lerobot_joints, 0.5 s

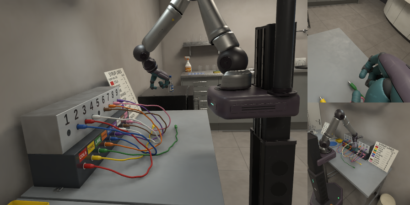R joints 42 29 26 111 129 -74 -5, 366 -256 226, 16 -30 -94, -91 -40 -3, 14, tips 17 26 106, 18 68 108, 6 43 74, -10 40 66, -21 39 60. Torso joints 806. Base. Camera 313 925 416, 7 -97 -21, -100 -6 -7
{"j1.pos": 41.8, "j2.pos": 28.6, "j3.pos": 26.4, "j4.pos": 110.7, "j5.pos": 129.4, "j6.pos": -73.6, "j7.pos": -4.7, "grip.pos": 15, "thumb_x.pos": 17.3, "thumb_y.pos": 25.9, "thumb_z.pos": 106.5, "index_x.pos": 17.5, "index_y.pos": 67.6, "index_z.pos": 107.7, "middle_x.pos": 6.5, "middle_y.pos": 43.2, "middle_z.pos": 74.1, "ring_x.pos": -9.7, "ring_y.pos": 40.0, "ring_z.pos": 65.9, "little_x.pos": -21.4, "little_y.pos": 38.6, "little_z.pos": 59.7, "t1.pos": 805.6, "forward.pos": 0.0, "left.pos": 0.0, "turn_left.pos": 0.0}

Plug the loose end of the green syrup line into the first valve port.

{"j1.pos": 53.1, "j2.pos": 34.6, "j3.pos": 18.4, "j4.pos": 103.0, "j5.pos": 130.2, "j6.pos": -71.9, "j7.pos": -11.0, "grip.pos": 16, "thumb_x.pos": 17.4, "thumb_y.pos": 25.8, "thumb_z.pos": 106.5, "index_x.pos": 17.5, "index_y.pos": 67.6, "index_z.pos": 107.8, "middle_x.pos": 6.5, "middle_y.pos": 43.2, "middle_z.pos": 74.2, "ring_x.pos": -9.8, "ring_y.pos": 39.9, "ring_z.pos": 65.8, "little_x.pos": -21.2, "little_y.pos": 38.6, "little_z.pos": 59.8, "t1.pos": 805.5, "forward.pos": 0.0, "left.pos": 0.0, "turn_left.pos": 0.0}
